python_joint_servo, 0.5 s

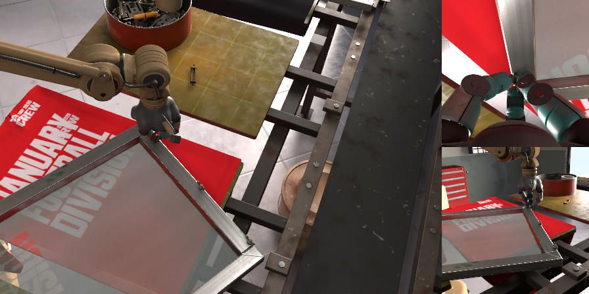R joints 13 62 117 0 90 -170, 732 -159 58, 0 0 -100, -92 38 0, 11, tips 0 -17 118, 12 7 121, -14 8 122. Torso joints 228. Camera 543 -850 1001, 27 52 -81, 92 -39 6
arm.servo_j([0.222, 1.078, 2.049, 0.000, 1.570, -2.972])
arm.gripper.move(0.011)
arm.move_thumb(0.000, -0.017, 0.118)
arm.move_index(0.012, 0.007, 0.121)
arm.move_middle(-0.014, 0.008, 0.122)
torso.move(0.228)

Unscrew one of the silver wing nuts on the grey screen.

arm.servo_j([0.222, 1.079, 2.048, 0.002, 1.570, -2.970])
arm.gripper.move(0.019)
arm.move_thumb(0.000, -0.020, 0.118)
arm.move_index(0.018, 0.011, 0.119)
arm.move_middle(-0.019, 0.011, 0.120)
